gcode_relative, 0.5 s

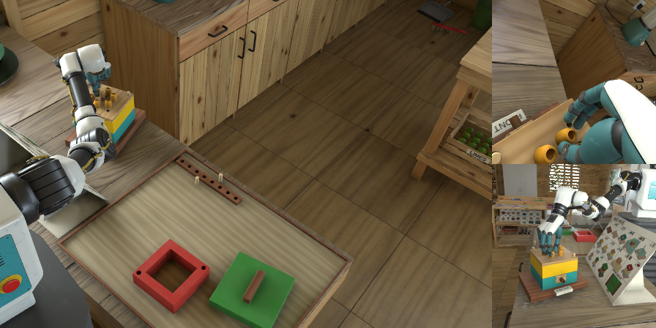R 556 -600 173, 0 0 -100, 84 -54 0, 23, tips 15 28 125, 24 66 125, 6 65 125, -10 40 62, -21 39 56. Base. Camera -728 32 1288, 46 -52 -72, -67 -73 10

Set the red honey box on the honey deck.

G91 G1 X1.4 Y0.6 Z56.0 A0.0 B0.0 C0.0 S23.0
M100 (ring) 0.0 -0.2 1.3
M100 (little) -0.4 0.1 2.0
